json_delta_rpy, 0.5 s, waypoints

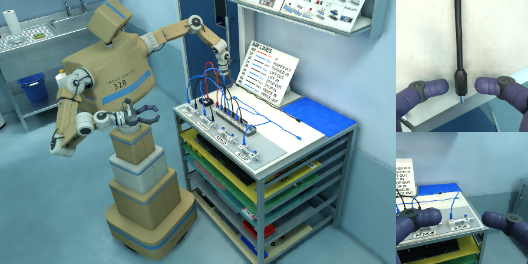R 484 -201 373, 64 76 -9, 77 -64 0, 40, tips 0 -29 130, 0 28 130. L 278 626 19, -1 0 -100, -81 -59 0, 26, tips 0 21 130, 0 -21 130. Base. Camera 1411 -1092 1157, -52 63 -58, 81 57 -10

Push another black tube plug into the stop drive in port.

{"right": {"position": {"x": 0.0, "y": -0.4, "z": -0.1}, "rotation": {"roll": 0.1, "pitch": 0.0, "yaw": 0.0}, "thumb": {"thumb_x": 0.0, "thumb_y": -0.3, "thumb_z": 0.0}, "index": {"index_x": 0.0, "index_y": 0.1, "index_z": -0.1}}, "left": {"position": {"x": -0.7, "y": 0.2, "z": -9.6}, "rotation": {"roll": 0.0, "pitch": -0.2, "yaw": 0.0}, "grip": 0.18, "thumb": {"thumb_x": 0.0, "thumb_y": 0.7, "thumb_z": -0.1}, "index": {"index_x": 0.0, "index_y": 1.5, "index_z": 0.1}}}
